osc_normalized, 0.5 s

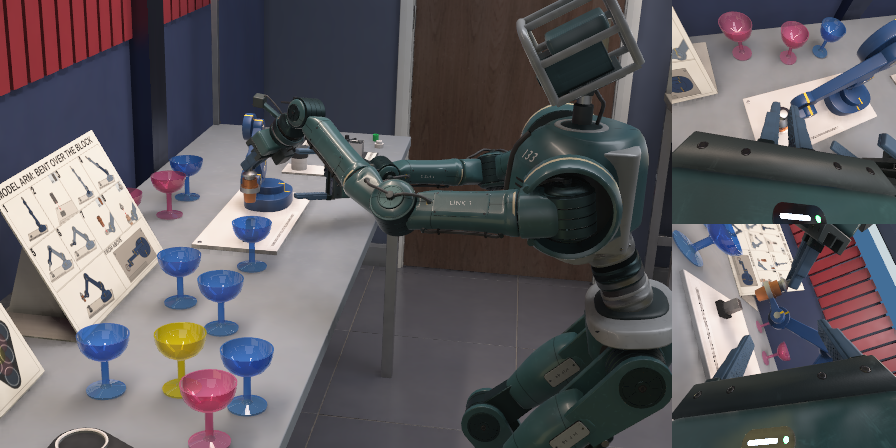R 617 -186 134, 81 58 8, -1 -14 99, 90. L 701 -67 184, 66 -37 -66, -49 -87 0, 12. Base. Camera 156 1937 798, 16 -93 -34, -98 -18 2

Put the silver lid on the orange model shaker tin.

[0.000, 0.000, 0.000, 0.000, 0.000, 0.000, -0.63, 0.000, -0.003, -0.030, 0.000, 0.000, 0.000, 1.00, 0.000, 0.000, 0.000]
